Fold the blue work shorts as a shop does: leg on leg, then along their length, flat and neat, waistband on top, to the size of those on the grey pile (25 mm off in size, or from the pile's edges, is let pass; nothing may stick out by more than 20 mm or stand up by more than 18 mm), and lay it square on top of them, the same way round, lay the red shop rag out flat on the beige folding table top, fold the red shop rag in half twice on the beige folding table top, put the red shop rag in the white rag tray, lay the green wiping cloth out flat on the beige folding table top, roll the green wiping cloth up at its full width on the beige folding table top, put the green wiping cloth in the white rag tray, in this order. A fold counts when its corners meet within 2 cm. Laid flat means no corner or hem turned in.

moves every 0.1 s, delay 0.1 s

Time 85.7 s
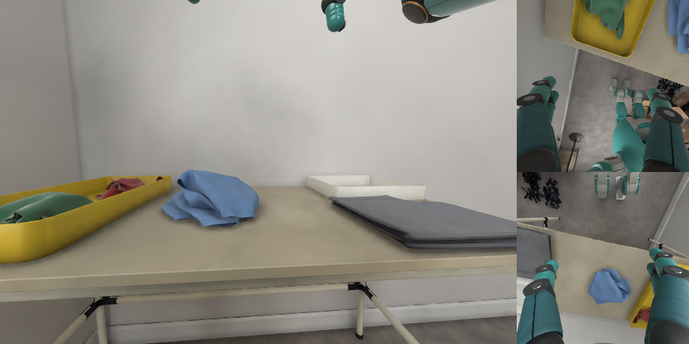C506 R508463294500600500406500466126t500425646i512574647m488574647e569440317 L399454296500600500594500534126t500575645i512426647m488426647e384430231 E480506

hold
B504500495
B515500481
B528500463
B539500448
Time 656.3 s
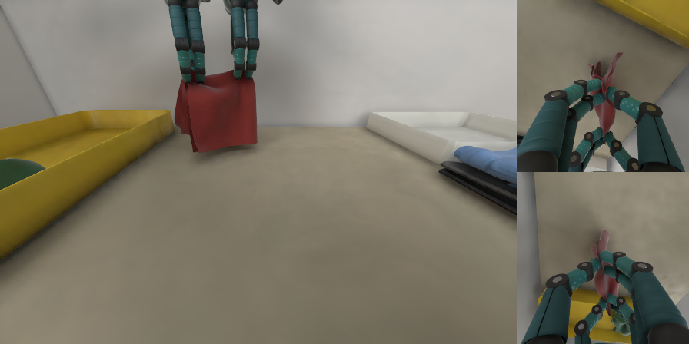C529 R490500352500600499531499405000t500489646i512504646m488507646e547451305 L469501343500600499465500594002t500512644i512490645m488497646e409456300 E500529

hold
hold
hold
hold
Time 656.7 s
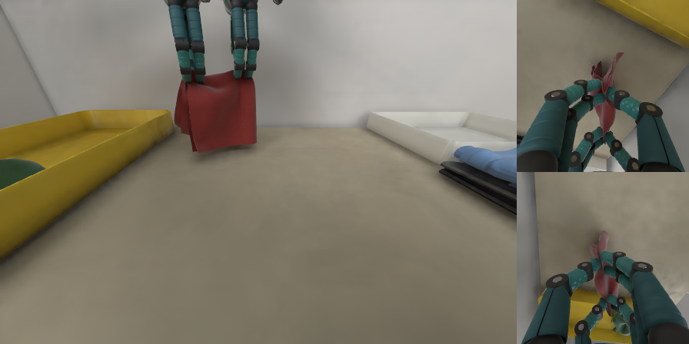C529 R490500352500600499531499405000t500489646i512504646m488507646e548451305 L469501343500600499465500594002t500512644i512490645m488497646e409456300 E500529

hold
hold
hold
hold
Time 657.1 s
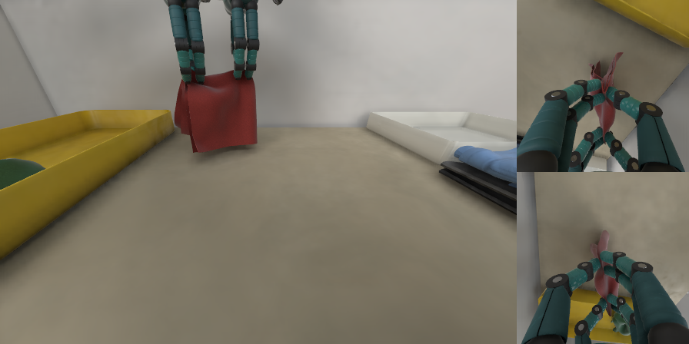C529 R490500352500600499531499405000t500489646i512504646m488507646e548451305 L469501343500600499465500594002t500512644i512490645m488497646e409456300 E500529

hold
hold
hold
hold
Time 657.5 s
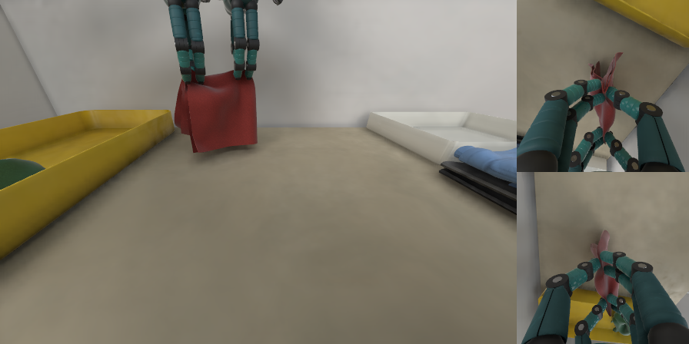C529 R490500352500600499531499405000t500489646i512504646m488507646e548451305 L469501343500600499465500594002t500512644i512490645m488497646e409456300 E500529

hold
hold
hold
hold
hold
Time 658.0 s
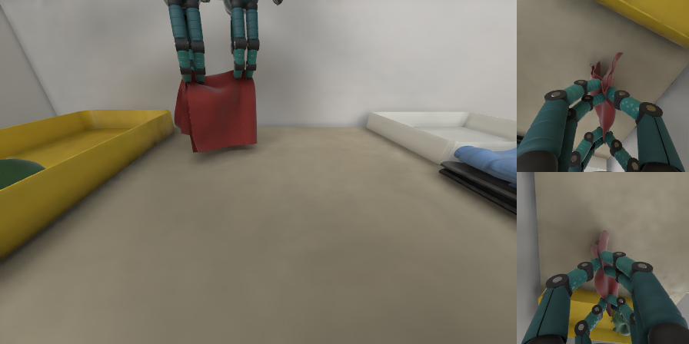C529 R490500352500600499531499405000t500489646i512504646m488507646e548451305 L469501343500600499465500594002t500512644i512490645m488497646e409456300 E500529

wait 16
R501502500 L500502499
R501504499 L500504498
R501505498 L501506498
R501505497501500500500 L501506497
R502504496 L502505496
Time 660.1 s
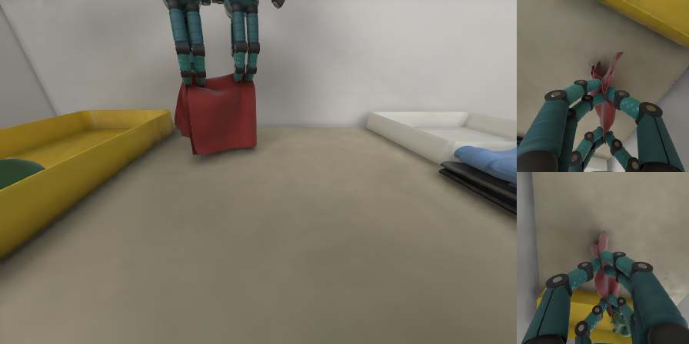C529 R491501351500600499531499405000t500489646i512504646m488507646e548452305 L470503342500600499465500594002t500512644i512490645m488497646e409457300 E500529

R503503495 L502503496
R503502494 L503502494
R504501493 L503502493
R504500492 L503501492
